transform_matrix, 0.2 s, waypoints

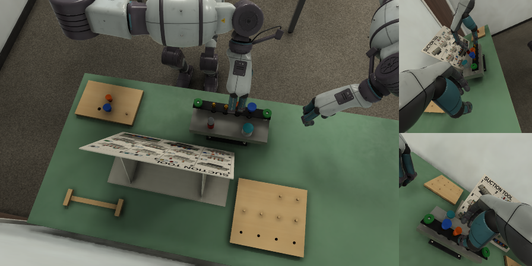R 623 284 973, 3 -3 -100, 100 0 3, 33, tips 22 32 154, 34 85 155, 9 85 154. L 630 543 955, 0 0 -100, -42 91 0, 29, tips 21 -33 153, 33 -82 155, 9 -83 154. Base. Camera 1054 271 1772, -35 -10 -93, -19 98 -3
right matrix: 0.002 1.000 0.030 0.623 1.000 -0.001 -0.029 0.284 -0.029 0.030 -0.999 0.973; gripper: 0.033; thumb: 0.022 0.032 0.154; index: 0.034 0.085 0.155; middle: 0.009 0.085 0.154
left matrix: -0.909 -0.417 0.001 0.630 -0.417 0.909 0.002 0.543 -0.001 0.001 -1.000 0.955; gripper: 0.029; thumb: 0.021 -0.033 0.153; index: 0.033 -0.082 0.155; middle: 0.009 -0.083 0.154
base: 0.000 0.000 0.000

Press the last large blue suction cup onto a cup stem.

right matrix: 0.001 1.000 0.004 0.624 1.000 -0.001 -0.003 0.243 -0.003 0.004 -1.000 0.976; index: 0.034 0.084 0.155
left matrix: -0.909 -0.417 0.000 0.631 -0.417 0.909 0.003 0.542 -0.002 0.002 -1.000 0.956; thumb: 0.022 -0.033 0.153
